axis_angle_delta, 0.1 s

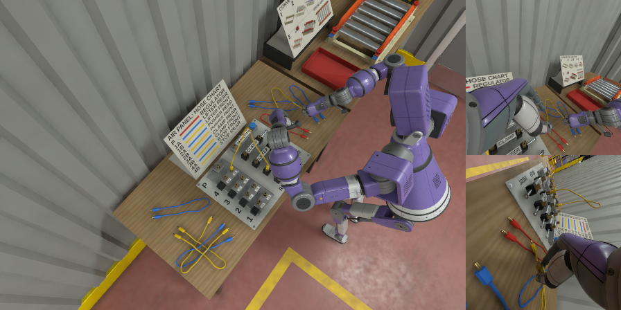R 531 -59 903, 61 -15 -78, 25 97 1, 3, tips 15 33 124, 17 58 126, 7 44 63, -10 42 56. L 498 202 1193, -23 -64 -73, -94 34 0, 14, tips 15 -27 124, 15 -67 125, 7 -43 74, -10 -40 66. Base. Camera 210 895 2370, 28 -32 -90, -78 -62 -2

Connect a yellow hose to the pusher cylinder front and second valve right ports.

right position: 0.1 0.7 3.4; rotation: 0.21 0.84 -0.51 8.9; gripper: 0.0; thumb: 0.1 1.6 -0.5; index: 0.2 -1.6 -0.6; middle: 0.0 0.1 -0.1; ring: 0.0 0.1 -0.1
left position: 0.0 0.0 0.0; gripper: 1.4; thumb: 0.0 0.0 0.0; index: 0.0 0.0 0.0; middle: 0.0 0.0 0.0; ring: 0.0 0.0 0.0
base: 0.0 0.0 0.0
